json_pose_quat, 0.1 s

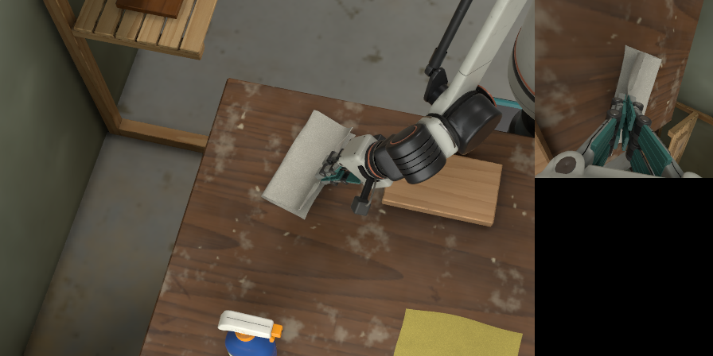R 429 -453 37, -15 -55 -82, -22 -79 57, 3. Camera 1033 -345 1368, -38 -15 -91, -25 97 -5
{"arm": {"position": [0.429, -0.453, 0.037], "rotation": [0.298, 0.945, -0.128, -0.040], "gripper": 0.003}}

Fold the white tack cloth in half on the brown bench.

{"arm": {"position": [0.429, -0.454, 0.038], "gripper": 0.015}}
